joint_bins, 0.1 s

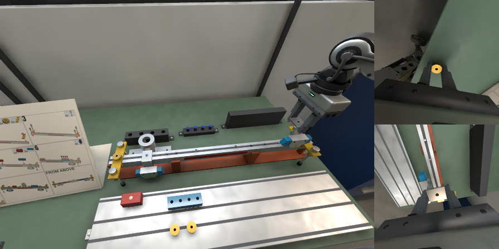R joints 82 78 -78 108 -91 94 -60, 390 -387 188, 1 0 -100, 100 0 1, 41. L joints 85 120 -129 134 -115 54 -56, 149 388 15, 3 -11 -99, 97 26 0, 23. Torso joints 449. Base. Head -7 46. Camera 120 -10 504, 69 -8 -72, -12 -99 0

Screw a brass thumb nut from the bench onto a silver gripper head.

123 129 126 129 125 122 128 71 128 128 128 128 128 128 128 0 128 128 128 128 128 128
